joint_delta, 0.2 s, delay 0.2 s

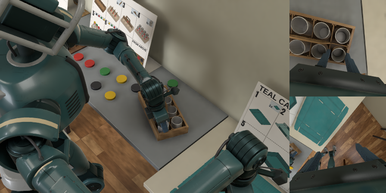R joints 94 55 -75 84 -89 108 -150, 500 -344 343, 0 0 -100, 0 -100 0, 110. L joints 45 35 -72 111 39 -91 82, 412 131 54, 23 6 -97, 24 -97 0, 47. Torso joints 441. Base. Camera 269 -727 1124, 6 68 -73, 100 -8 1

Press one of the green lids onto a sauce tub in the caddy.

L518512523540530460503501 B500500500
